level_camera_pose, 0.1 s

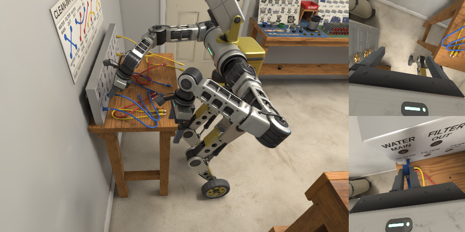R -268 651 824, -53 85 -3, -7 0 100, 16. L 24 579 550, -19 98 -3, -15 0 99, 110. Base. Camera 1590, 3 69 73, 100 -4 0
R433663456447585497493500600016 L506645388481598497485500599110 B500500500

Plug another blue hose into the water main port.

R432663456447585496493500600000
